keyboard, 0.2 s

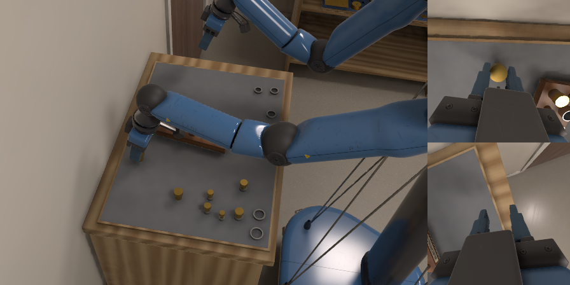R 12 957 1182, -32 94 10, 31 0 95, 40. L -166 1013 779, -23 97 7, 31 1 95, 31. Base. Camera 1070, 3 78 63, 100 -4 0

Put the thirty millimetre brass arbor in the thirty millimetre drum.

L> d10 r28 w11 x10
